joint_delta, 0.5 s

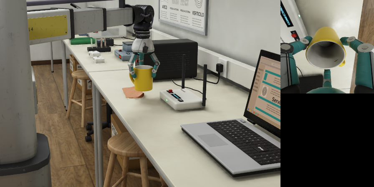R joints 53 142 142 0 -91 -103, 481 -580 120, -1 1 -100, 64 77 0, 71, tips 0 -46 146, 36 21 146, -36 21 147. Torso joints 666. Camera -1129 -104 510, 92 -27 -27, -28 -96 0

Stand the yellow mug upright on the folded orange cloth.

R438530530503502562485t500518496i479486493m520487494
